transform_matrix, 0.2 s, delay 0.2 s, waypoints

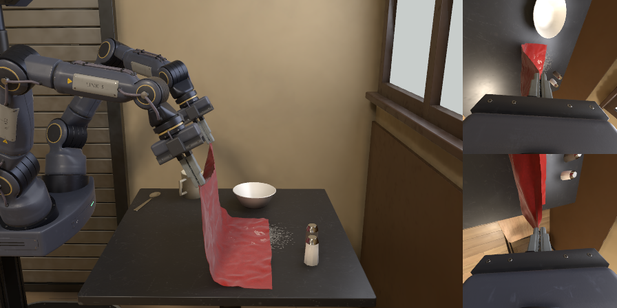R 589 -391 1006, 45 -10 -88, 89 2 45, 2. L 588 -25 1006, 47 -13 -87, 88 4 47, 2. Camera 687 -1366 1365, -2 96 -29, 100 2 -1
right matrix: 0.026 0.890 0.455 0.589 0.994 0.024 -0.104 -0.391 -0.104 0.455 -0.884 1.006; gripper: 0.002
left matrix: 0.028 0.880 0.474 0.588 0.991 0.038 -0.128 -0.025 -0.131 0.473 -0.871 1.006; gripper: 0.002

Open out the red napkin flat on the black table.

right matrix: 0.018 0.906 0.423 0.514 0.997 0.017 -0.079 -0.392 -0.079 0.423 -0.903 0.933; gripper: 0.000
left matrix: 0.024 0.900 0.435 0.513 0.995 0.022 -0.101 -0.025 -0.100 0.435 -0.895 0.932; gripper: 0.000
